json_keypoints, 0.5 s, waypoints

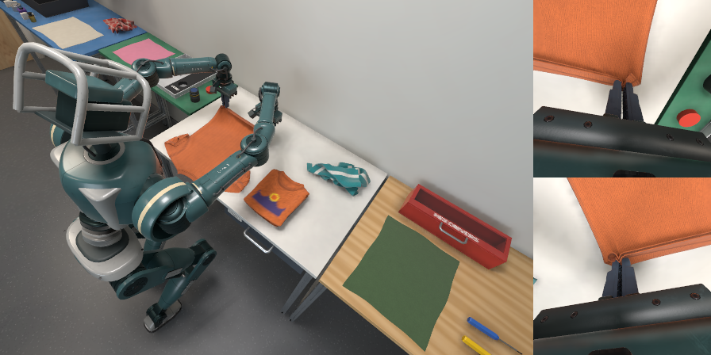R 626 -108 873, 4 0 -100, 1 100 0, 3. L 623 143 874, 3 0 -100, 0 100 0, 5. Base. Camera -102 -610 1690, 51 33 -80, 63 -77 9
{"right": {"points": [621.8, -108.0, 993.2, 626.1, -119.6, 873.2, 626.3, -96.6, 873.2]}, "left": {"points": [619.3, 143.1, 994.0, 623.5, 155.8, 874.1, 623.5, 131.0, 874.0]}, "base": [0.0, 0.0, 0.000]}

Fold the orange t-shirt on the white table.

{"right": {"points": [620.2, -108.2, 994.5, 624.8, -118.4, 874.6, 625.0, -98.4, 874.5]}, "left": {"points": [617.6, 142.7, 995.4, 622.2, 156.4, 875.6, 622.1, 129.9, 875.5]}, "base": [25.8, -0.2, 0.000]}
